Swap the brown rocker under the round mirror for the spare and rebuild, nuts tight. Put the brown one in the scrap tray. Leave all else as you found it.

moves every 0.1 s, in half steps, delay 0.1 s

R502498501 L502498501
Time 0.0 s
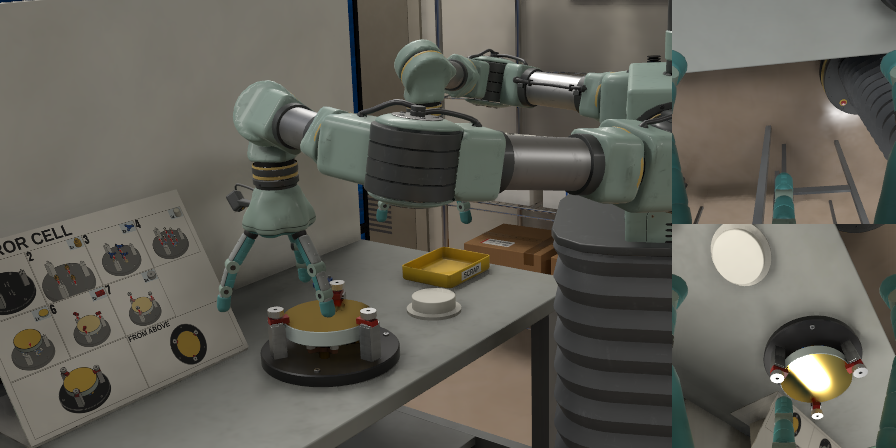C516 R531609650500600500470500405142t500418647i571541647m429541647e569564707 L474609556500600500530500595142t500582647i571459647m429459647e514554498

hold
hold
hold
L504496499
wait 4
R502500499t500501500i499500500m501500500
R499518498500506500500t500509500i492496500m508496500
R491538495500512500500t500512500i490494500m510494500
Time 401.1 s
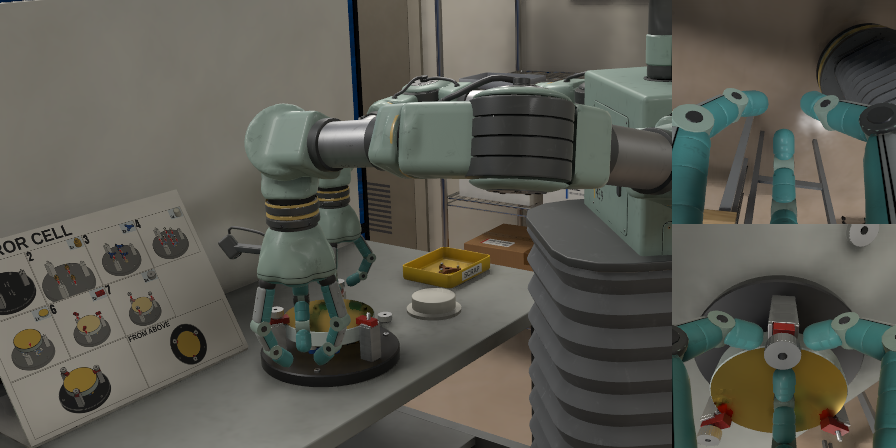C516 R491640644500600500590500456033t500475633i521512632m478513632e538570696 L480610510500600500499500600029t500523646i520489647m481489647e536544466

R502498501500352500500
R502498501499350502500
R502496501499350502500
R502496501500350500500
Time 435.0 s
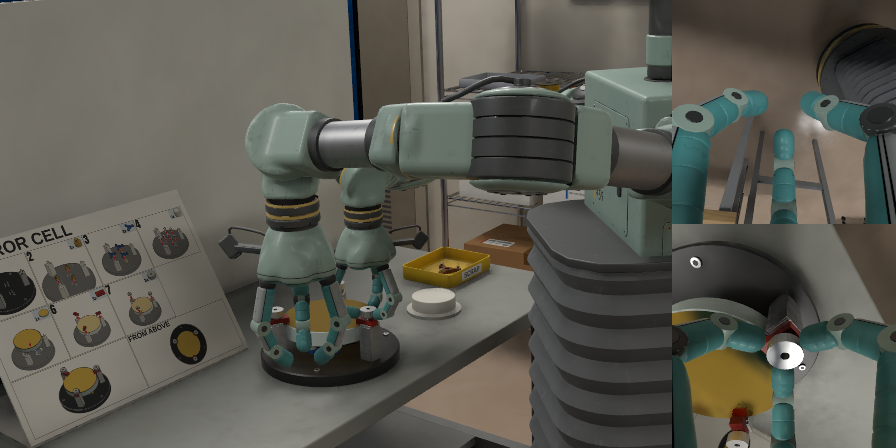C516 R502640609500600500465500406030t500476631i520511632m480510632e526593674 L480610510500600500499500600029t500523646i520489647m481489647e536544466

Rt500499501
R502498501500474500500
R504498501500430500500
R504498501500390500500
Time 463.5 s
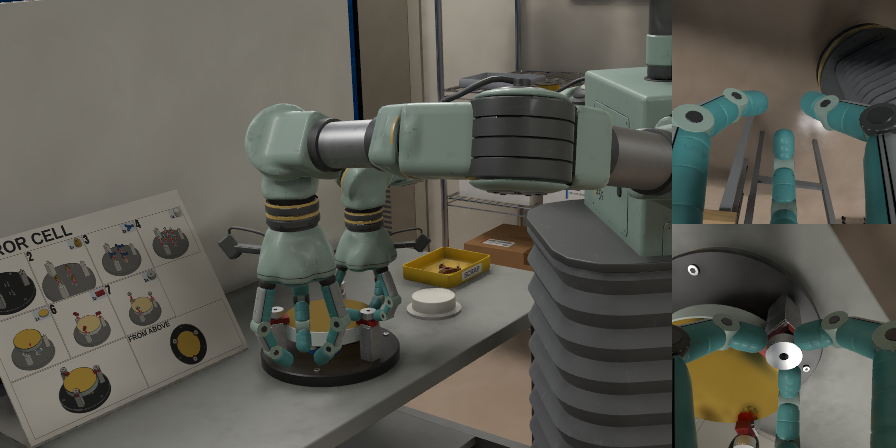C516 R502640609500600500460500409029t500476632i520508631m482515632e526591674 L480610510500600500499500600029t500523646i520489647m481489647e536544466

Ri501503501m498499500
Rm499499500
R504488501
R504470501
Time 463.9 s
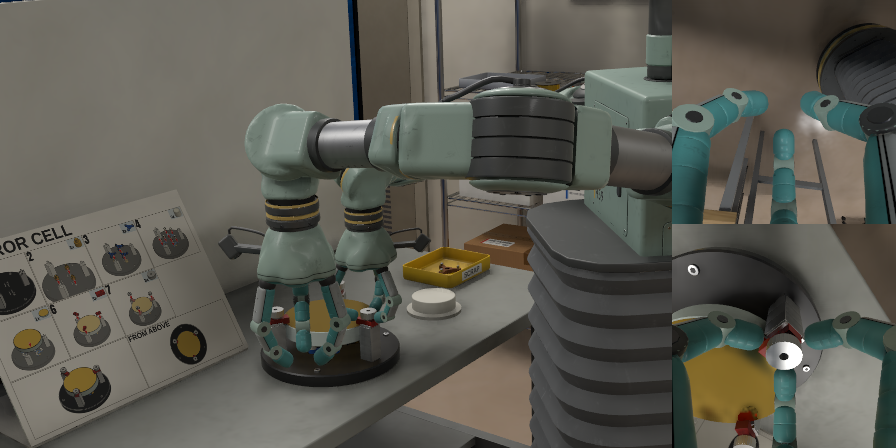C516 R503640609500600500460500409034t500475633i522512632m478513632e526591674 L480610510500600500499500600029t500523646i520489647m481489647e536544466

R503442503
R506414502
R516396503
R533390508
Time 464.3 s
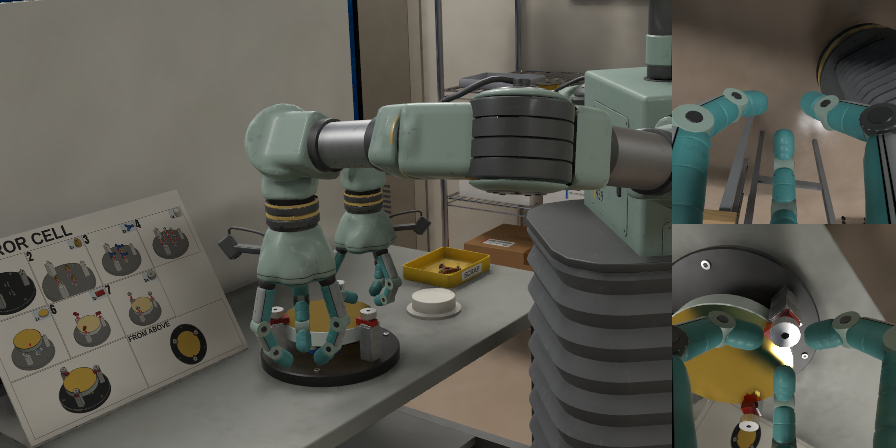C516 R503629609500600500460500409034t500475633i522512633m478513632e524583674 L480610510500600500499500600029t500523646i520489647m481489647e536544466

R549398510
R557412513
R555432512
R546448514e503478509
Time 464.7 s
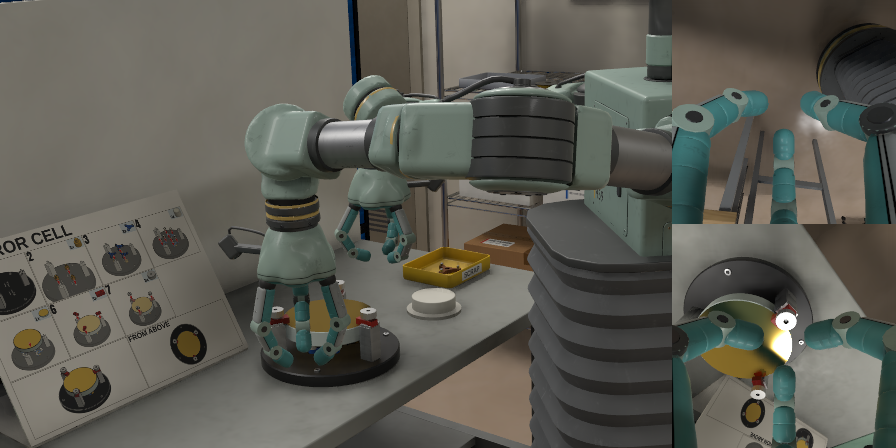C516 R511614610499600500460500409034t500475633i522512633m478513632e524574676 L480610510500600500499500600029t500523646i520489647m481489647e536544466

R534464512e503488505
R521478508
hold
hold
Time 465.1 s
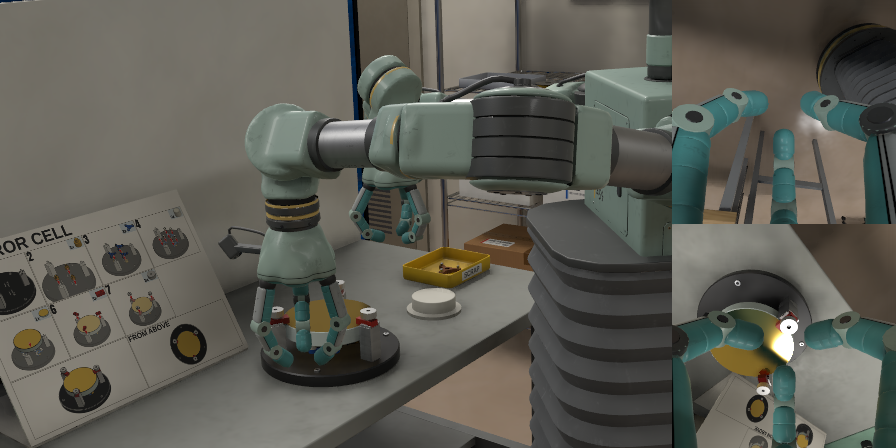C516 R515610612500600500460500409034t500475633i522512633m478513632e524573677 L480610510500600500499500600029t500523646i520489647m481489647e536544466

hold
hold
hold
hold
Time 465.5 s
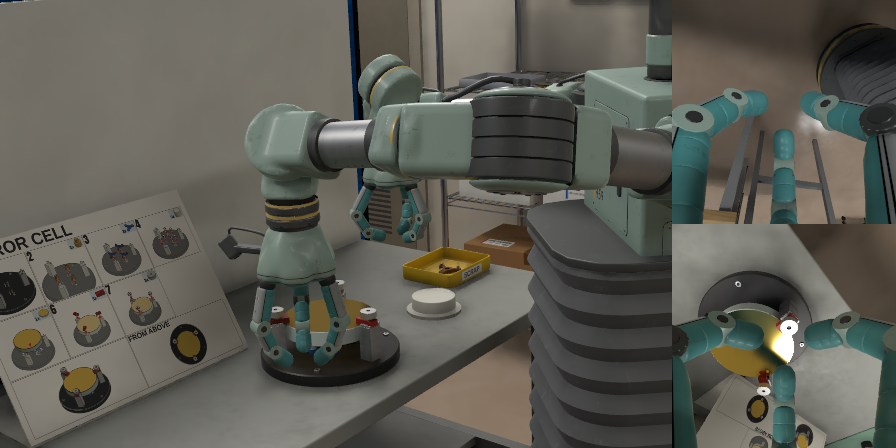C516 R515610612500600500460500409034t500475633i522512633m478513632e524573677 L480610510500600500499500600029t500523646i520489647m481489647e536544466

hold
hold
hold
hold
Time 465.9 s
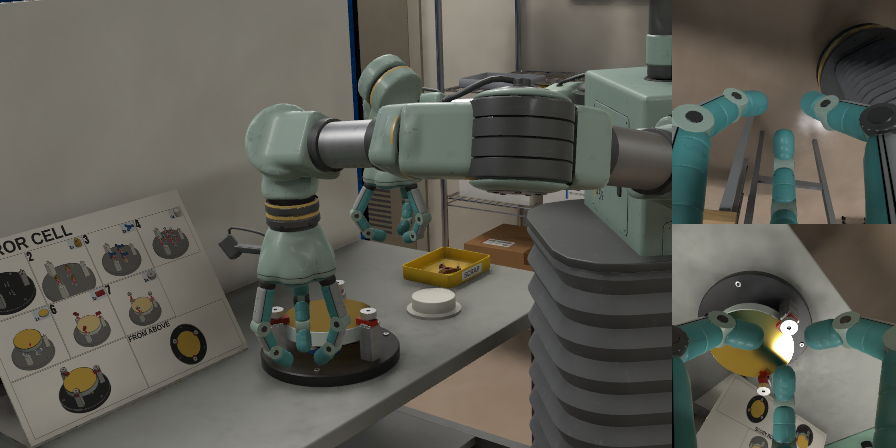C516 R515610612500600500460500409034t500475633i522512633m478513632e524573677 L480610510500600500499500600029t500523646i520489647m481489647e536544466

done
